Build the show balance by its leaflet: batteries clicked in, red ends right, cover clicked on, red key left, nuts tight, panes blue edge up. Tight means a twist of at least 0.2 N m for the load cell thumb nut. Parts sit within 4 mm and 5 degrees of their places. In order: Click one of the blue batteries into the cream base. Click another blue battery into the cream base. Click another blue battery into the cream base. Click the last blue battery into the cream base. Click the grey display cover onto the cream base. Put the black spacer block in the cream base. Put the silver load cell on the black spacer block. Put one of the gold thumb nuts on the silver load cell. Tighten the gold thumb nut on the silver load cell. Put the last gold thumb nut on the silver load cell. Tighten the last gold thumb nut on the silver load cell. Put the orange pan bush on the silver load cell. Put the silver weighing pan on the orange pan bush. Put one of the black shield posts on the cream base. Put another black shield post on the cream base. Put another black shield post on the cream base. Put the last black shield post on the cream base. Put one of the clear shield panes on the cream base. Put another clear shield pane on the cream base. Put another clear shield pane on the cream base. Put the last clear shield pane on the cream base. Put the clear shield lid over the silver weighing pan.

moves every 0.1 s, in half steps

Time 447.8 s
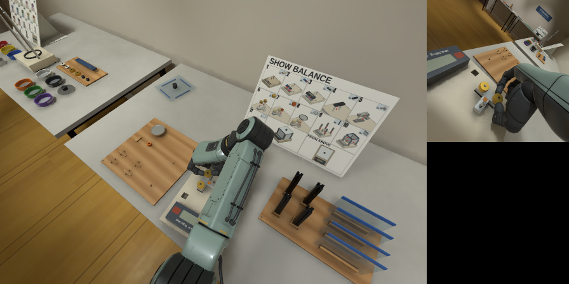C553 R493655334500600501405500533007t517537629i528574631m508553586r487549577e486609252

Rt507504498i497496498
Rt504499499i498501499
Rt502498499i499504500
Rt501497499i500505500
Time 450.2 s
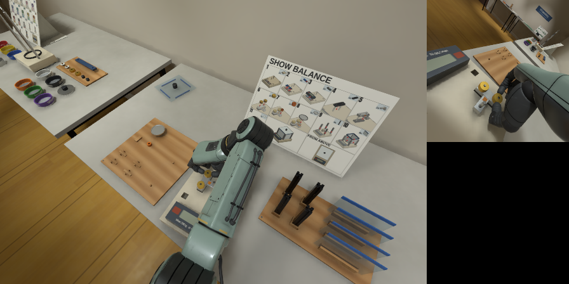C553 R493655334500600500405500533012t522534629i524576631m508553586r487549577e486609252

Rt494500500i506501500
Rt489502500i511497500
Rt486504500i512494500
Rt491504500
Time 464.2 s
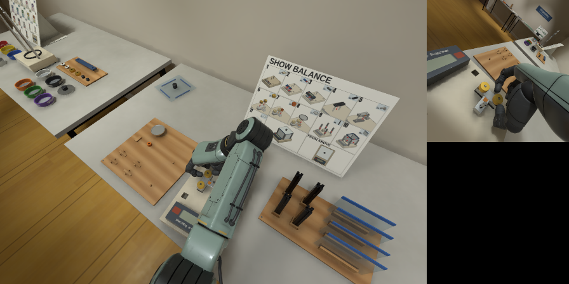C553 R493655334500600501405500533010t510535629i536576630m508553586r487549577e486609252

Rt499506499i501494499
Rt504507499i497493499
Rt505507499i496493498
Rt505504500i497496499
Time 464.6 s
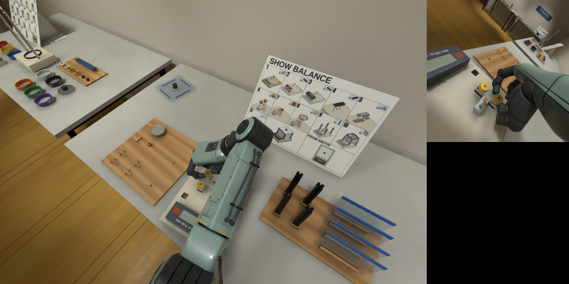C553 R493655334500600501405500533002t509540629i536569630m508553586r487549577e486609252

Rt505503499i496497499
Rt506502498i496498498
Rt507502498i495498498
Rt508502498i494498498
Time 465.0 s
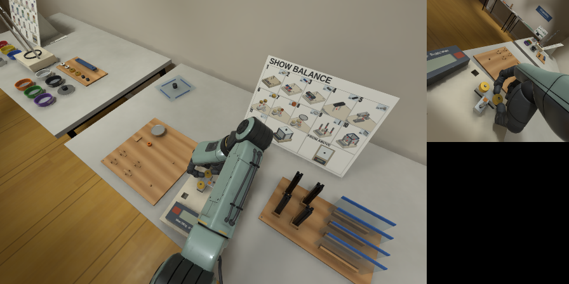C553 R493655334500600501405500533004t512539629i534570631m508553586r487549577e486609252

Rt509503498i494498498
Rt509503498i495497498
Rt508503498i496496498
hold
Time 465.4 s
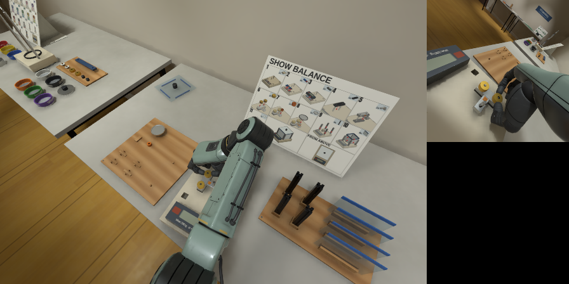C553 R494655334500600501405499533008t520536629i526574631m508553586r487549577e486609252

Rt503499499i498502499
Rt502497499i499505499
Rt501497499i501504500
Rt496499499i506502500
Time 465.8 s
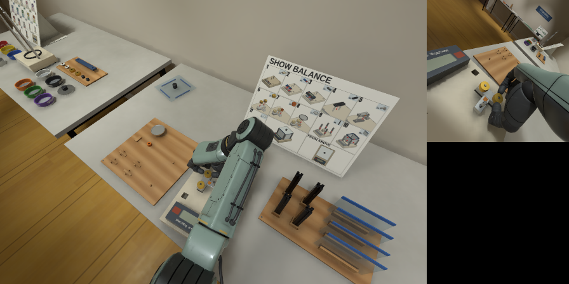C553 R493655334500600500405499533013t522533629i524578630m508553586r487549577e486609252

Rt489501500i510498500
Rt486504500i512495500
Rt489505500i508494500
Rt496505500i503494500
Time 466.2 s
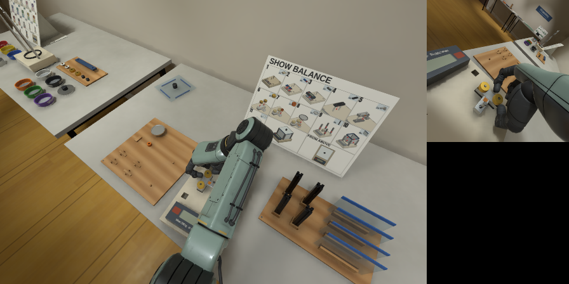C553 R493655334500600501405500533010t510535629i536575630m508553586r487549577e486609252

Rt502506500i498494499
Rt505507499i496493498
Rt505505499
Rt505504499i497497499
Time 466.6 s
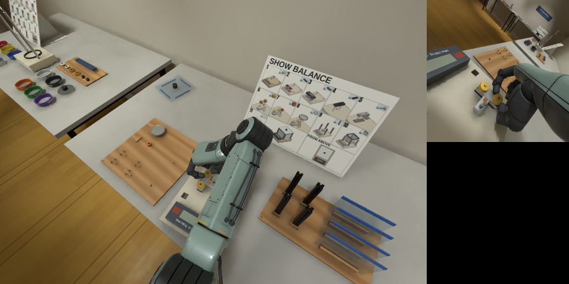C553 R493655334500600501405500533002t509540629i536569630m508553586r487549577e486609252

Rt506502499i496498499
Rt507502498i495498498
Rt508502498i494498498
Rt509502498i494498498
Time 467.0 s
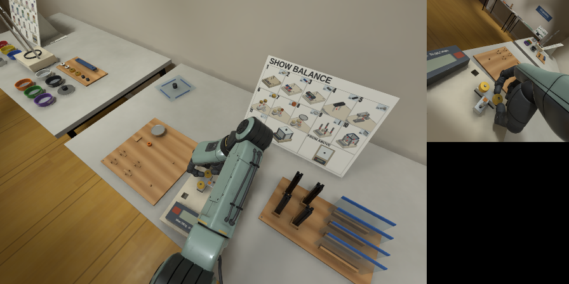C553 R493655334500600500405500533005t513538629i532572631m508553586r487549577e486609252

Rt509503498i495497498
Rt508503498i495496498
Rt507504498i497496498
Rt504499499i498501499
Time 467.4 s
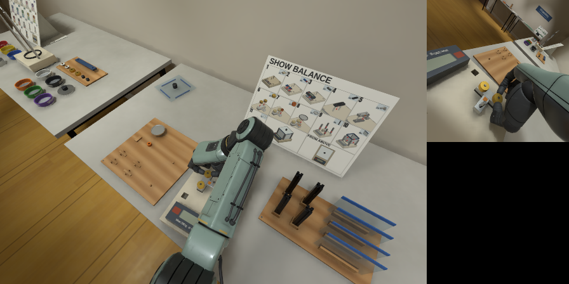C553 R493655334500600500405500533008t521536630i524574631m508553586r487549577e486609252

Rt502498499i499504500
Rt501497499i500505500
Rt497498500i503503500
Rt492500500i509500500
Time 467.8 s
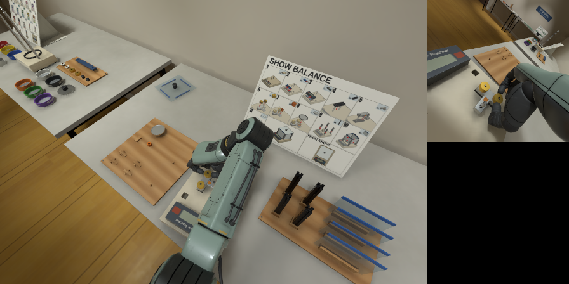C553 R493655334500600500405500533014t522533629i524579631m508553586r487549577e486609252

Rt487502500i512496500
Rt488504500i511494500
Rt493505500i505494500
Rt500507500i500494499
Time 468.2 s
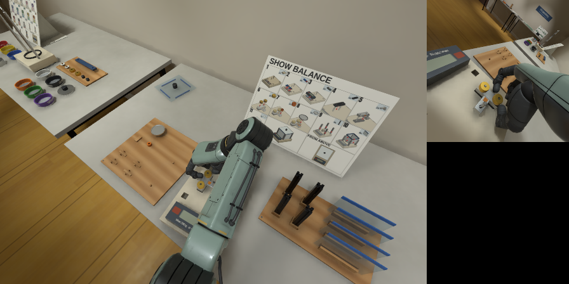C553 R493655334500600501405500533007t508536629i538573631m508553586r487549577e486609252

Rt504508499i496493498
Rt505506499
Rt505504499i497496499
Rt505503499i496497499
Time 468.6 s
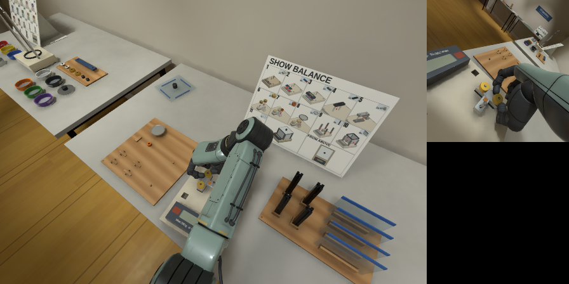C553 R493655334500600501405500533002t510541629i536569630m508553586r487549577e486609252

Rt506502498i495498498
Rt508502498i495498498
Rt509502498i495498498
Rt509503498i495497498
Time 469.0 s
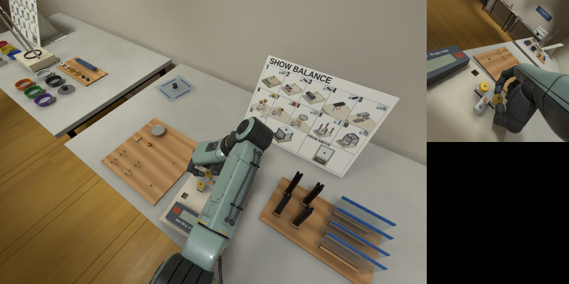C553 R493655334500600501405500533006t515537629i531572631m508553586r487549577e486609252

Rt508503498i495497498
Rt507504498i496496498
Rt504499499i497500499
Rt503499499i499503500
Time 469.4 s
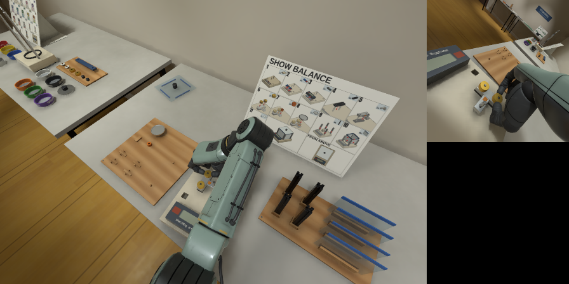C553 R493655334500600501405500533009t521535630i524574631m508553586r487549577e486609252

Rt502498499i500505500
Rt499498499i501504500
Rt494499500i506501500
Rt488501500i511497500
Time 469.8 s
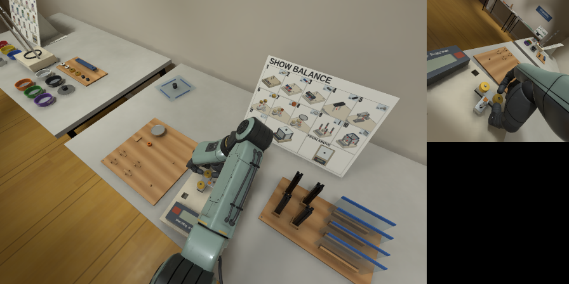C553 R493655334500600501405500533014t520533629i526579631m508553586r487549577e486609252

Rt486504500i512495500
Rt491505500i508494500
Rt498506499i502494499
Rt503507499i497493498
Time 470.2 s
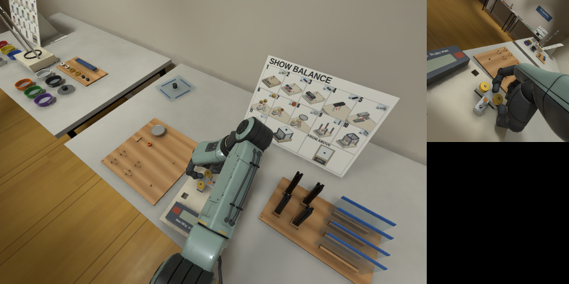C553 R493655334500600501405500533005t508538629i538572631m508553586r487549577e486609252

Rt505507499i496493498
Rt505505500i496496499
Rt505503499
Rt506503498i496498498
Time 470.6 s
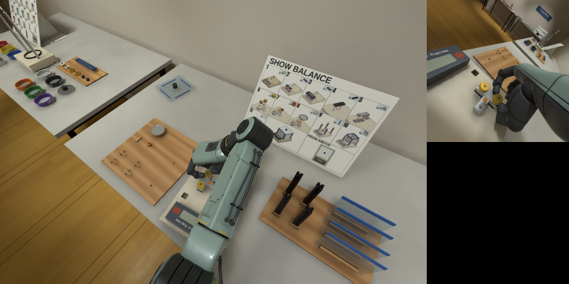C553 R493655334500600501405500533002t510540629i535569631m508553586r487549577e486609252

Rt507502498i495498498
Rt508502498i494498498
Rt509503498i494498498
Rt509503498i495497498
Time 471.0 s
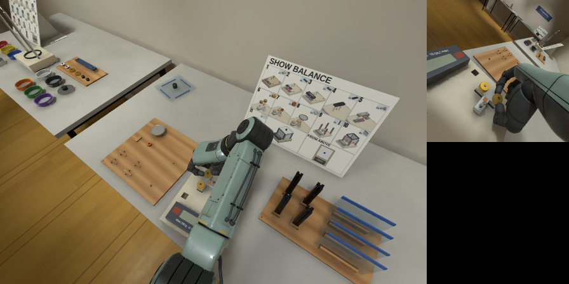C553 R493655334500600501405500533007t515537629i529573631m508553586r487549577e486609252

Rt508503498i495496498
Rt507504498
Rt503499499i498501499
Rt502498499i500504500
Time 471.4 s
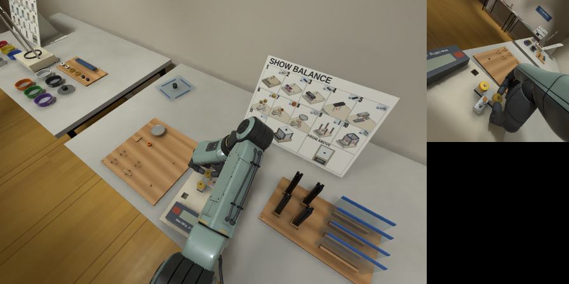C553 R493655334500600501405500533009t521535630i524574631m508553586r487549577e486609252

Rt501497499i501505500
Rt497499499i505503500
R498500499t491501500i510499500
Rt487503500i512495500
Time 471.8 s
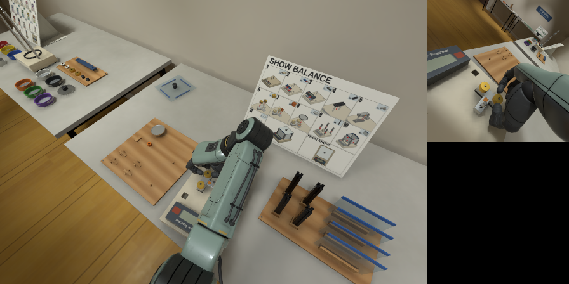C553 R493655334500600501405500533013t518533629i529578631m508553586r487549577e486609252

Rt488504500i509494500
Rt495505500i504494500
Rt501506500i499494499
Rt505507499i496493498
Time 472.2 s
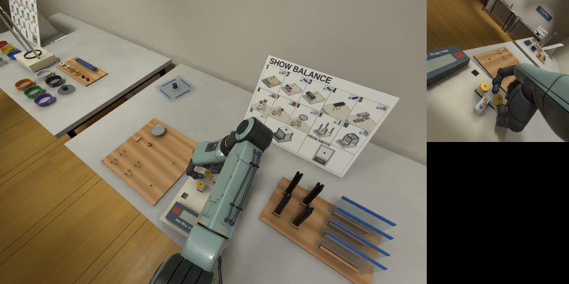C553 R493655334500600501405500533004t508539629i537571631m508553586r487549577e486609252

Rt505505499
Rt505504499i497497499
Rt505503499i496497499
Rt506502498i495498498
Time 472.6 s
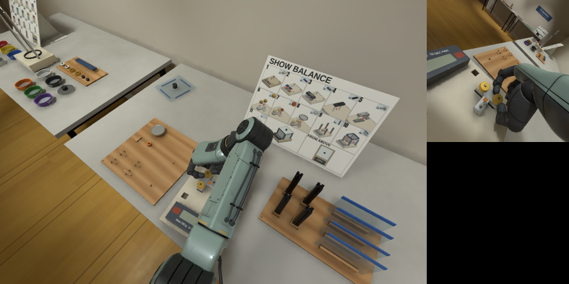C553 R493655334500600501405500533003t510540629i535570631m508553586r487549577e486609252

Rt508502498i495498498
Rt509503498i495498498
Rt509503498i494498498
Rt508503498i494497498
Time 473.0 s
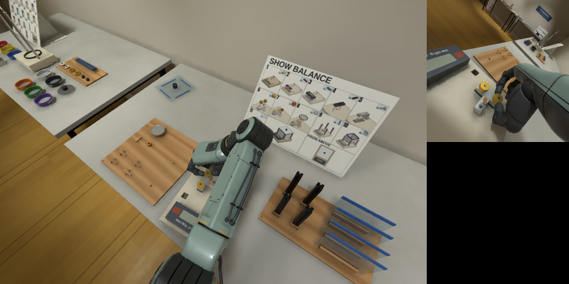C553 R493655334500600501405500533007t517537629i529573631m508553586r487549577e486609252

Rt507504498
Rt504499499i498500499
Rt502498499i499503500
Rt502497499i500505500
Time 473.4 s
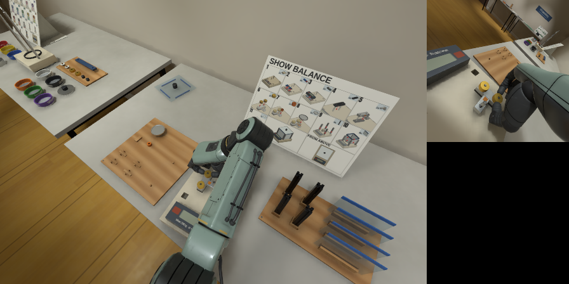C553 R493655334500600500405500533010t522535629i524575631m508553586r487549577e486609252

Rt499498500i503504500
Rt493500500i508501500
Rt487502500i511497500
Rt486504500i511494500
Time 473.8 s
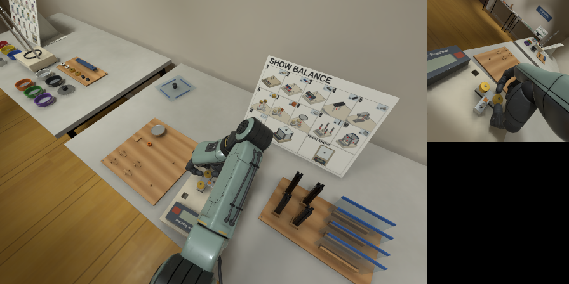C553 R493655334500600501405500533013t515533629i532578631m508553586r487549577e486609252

Rt492505500i506494500
Rt499506499i501494499
Rt504507499i497493498
Rt505507499i496493498
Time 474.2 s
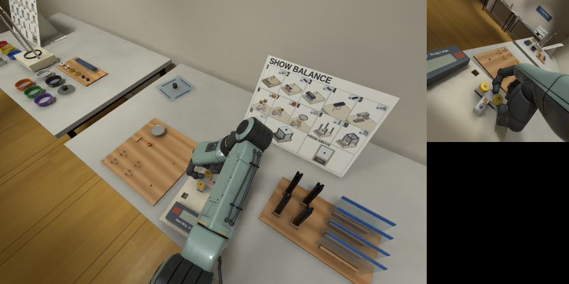C553 R493655334500600501405500533004t508539629i537571630m508553586r487549577e486609252

Rt505504499i497496499
Rt505503499i497498499
Rt506502498i496498498
Rt507502498i495499498
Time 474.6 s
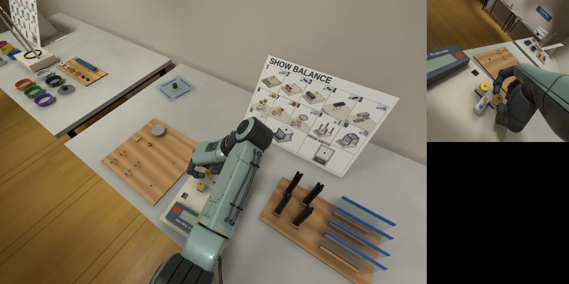C553 R493655334500600501405500533003t511539629i534570631m508553586r487549577e486609252

Rt508502498i494498498
Rt509503498i494498498
Rt508503498i494497498
Rt508503498
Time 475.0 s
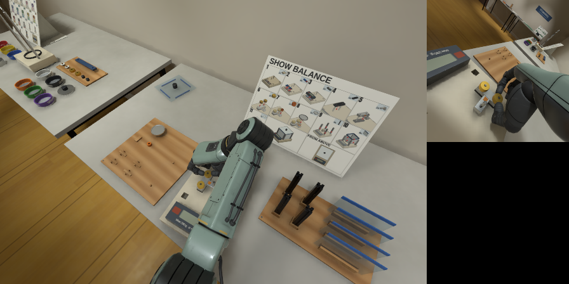C553 R493655334500600501405499533008t518537629i527574631m508553586r487549577e486609252

Ri498496498
Rt503499499i499502499
Rt502497499i499505500
Rt500498499i500504500
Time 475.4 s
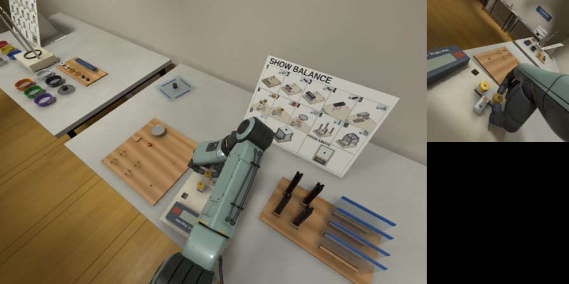C553 R493655334500600500405499533011t522534629i524576630m508553586r487549577e486609252

Rt495499499i505502500
Rt489501500i510498500
Rt487503500i513495500
Rt490505500i509494500
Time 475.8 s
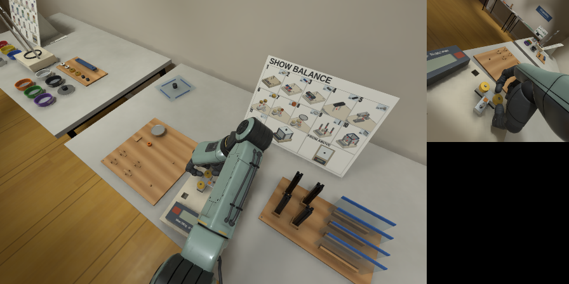C553 R493655334500600501405500533011t512534629i534576631m508553586r487549577e486609252

Rt496505500i503494500
Rt502507500i498494499
Rt505507499i496493498
Rt505505499
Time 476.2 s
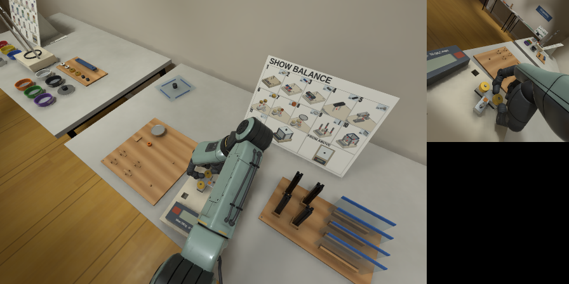C553 R493655334500600501405500533002t509540629i536569630m508553586r487549577e486609252

Rt505504499i497497499
Rt506503499i496498499
Rt507502498i495498498
Rt508502498i494498498
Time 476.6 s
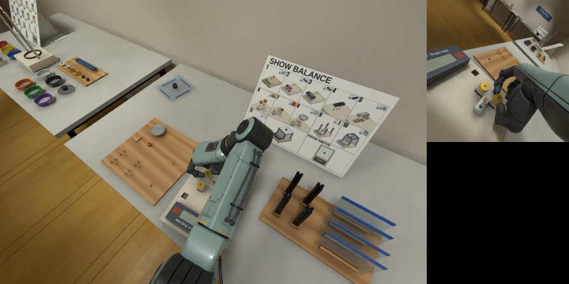C553 R493655334500600501405500533005t512538629i533571631m508553586r487549577e486609252

Rt509503498i494498498
Rt509503498i494498498
Rt508503498i495497498
Rt507504498
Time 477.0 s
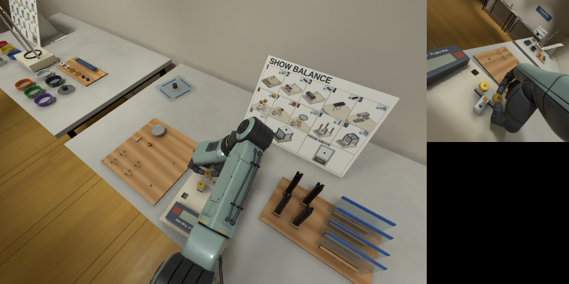C553 R493655334500600500405500533008t519536630i526574631m508553586r487549577e486609252

Rt504499499i498501499
Rt503498499i500504500
Rt501497499i500504500
R498500499t498499499i504503500
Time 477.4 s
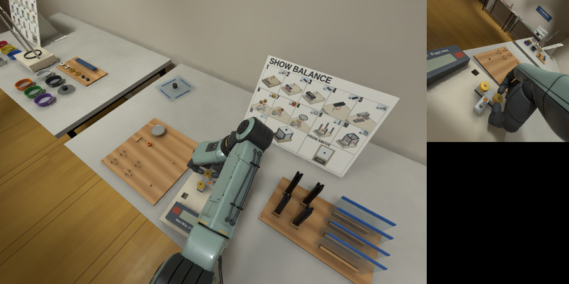C553 R493655334500600500405500533013t522533629i524578631m508553586r487549577e486609252

Rt492500500i509500500
Rt487503500i512496500
Rt487504500i510494500
Rt493505500i505494500
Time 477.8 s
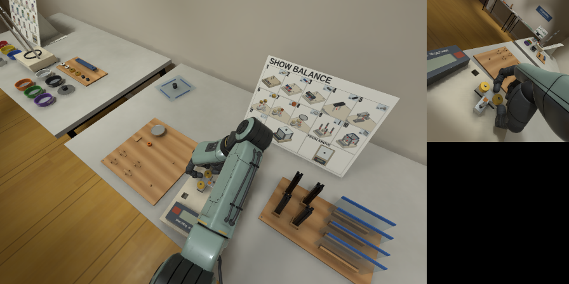C553 R493655334500600501405500533008t508536629i537574631m508553586r487549577e486609252

Rt500506500i500494499
Rt504507499i496493498
Rt506506499
Rt505504499i497496499
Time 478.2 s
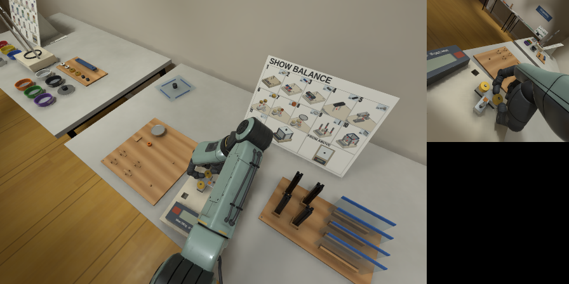C553 R493655334500600501405500533001t509541629i536569630m508553586r487549577e486609252

Rt505503499i496497499
Rt506502498i495498498
Rt508502498i495498498
Rt509502498i495498498
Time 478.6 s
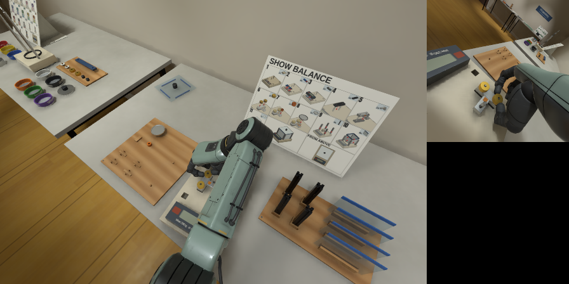C553 R493655334500600501405500533006t514538629i532572631m508553586r487549577e486609252

Rt509503498i495498498
Rt508503498i494497498
Rt507504498
Rt504499499i497500499
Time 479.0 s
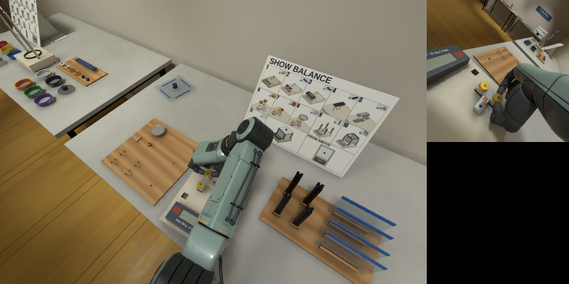C553 R493655334500600500405500533008t521536630i524574631m508553586r487549577e486609252

Rt503498499i499503500
Rt502497499i500505500
Rt500498499i502504500
Rt493500500i506501500
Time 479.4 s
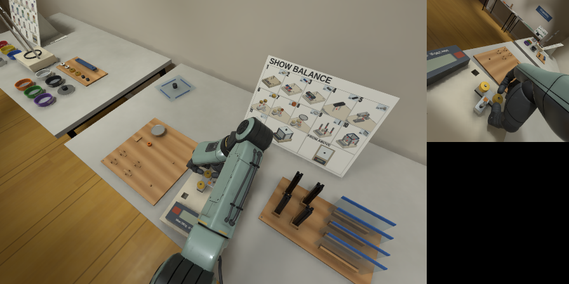C553 R493655334500600500405500533014t522533629i525578631m508553586r487549577e486609252

Rt488502500i511497500
Rt486504500i512495500
Rt491505500i508494500
Rt498505500i502494499
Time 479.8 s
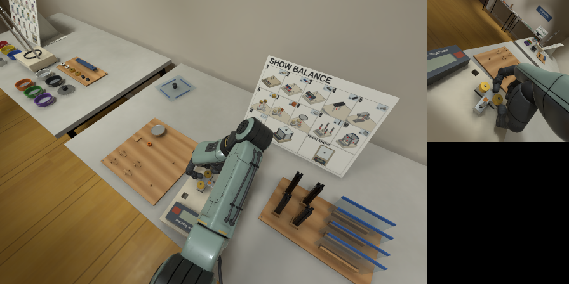C553 R493655334500600501405500533007t507537629i538573631m508553586r487549577e486609252

Rt503507499i497493498
Rt505507499i495493498
Rt505504499i496496499
Rt505503499
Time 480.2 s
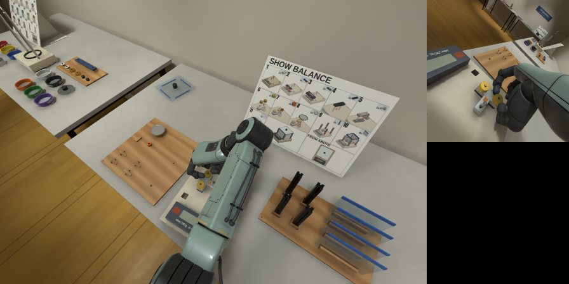C553 R493655334500600501405500533002t510540629i535569630m508553586r487549577e486609252

Rt506502499i496498499
Rt507502498i496498498
Rt508502498i495498498
Rt508503498i494498498
